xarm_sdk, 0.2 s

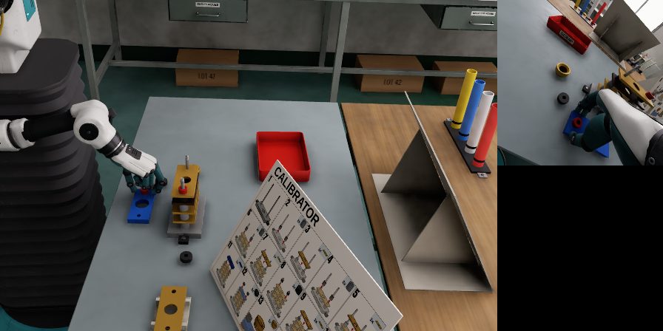R 340 -252 828, 0 0 -100, 99 -10 0, 37, tips 15 21 125, 24 73 126, 6 72 125, -10 41 62, -21 40 58. Base. Camera 498 -1347 1683, 8 81 -58, 100 -8 3
arm.set_servo_cartesian([339.5, -252.5, 828.4, 180.0, -0.1, 84.2])
arm.set_gripper_position(326)
arm.move_thumb(14.8, 20.8, 124.6)
arm.move_index(23.8, 73.3, 125.5)
arm.move_middle(6.0, 72.0, 124.8)
arm.move_ring(-9.5, 41.0, 62.5)
arm.move_little(-21.2, 39.6, 58.5)
base.move(0.0, 0.0, 0.0)

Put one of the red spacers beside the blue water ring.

arm.set_servo_cartesian([339.6, -252.3, 828.2, 180.0, -0.1, 84.2])
arm.set_gripper_position(316)
arm.move_thumb(14.7, 20.9, 124.3)
arm.move_index(23.8, 72.3, 125.5)
arm.move_middle(6.0, 71.9, 124.8)
arm.move_ring(-9.5, 41.0, 64.2)
arm.move_little(-20.9, 39.7, 58.4)
